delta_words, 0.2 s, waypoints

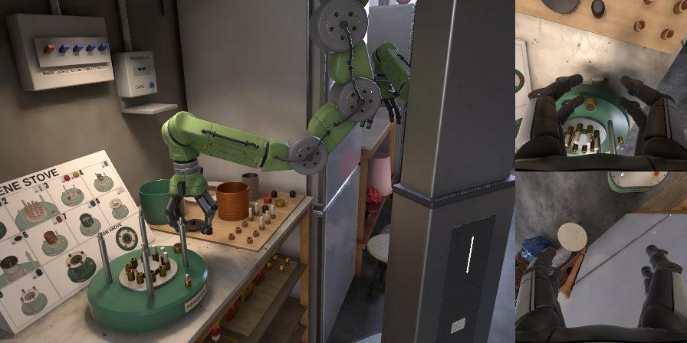R 471 316 1445, 0 100 0, -91 0 -41, 126, tips 18 -74 147, 18 74 147, -18 74 147, -18 -74 147. L -187 445 878, 1 100 0, 97 -1 -23, 53, tips 18 35 146, 18 -34 147, -18 -34 147, -18 34 146. Base. Camera 542, -1 33 95, 100 4 0

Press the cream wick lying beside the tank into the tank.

R right 0 tipaway 0 L down 37 ccw 1 tipleft 1 open 3t500501500i500498500m500498500r500502500 B500500500
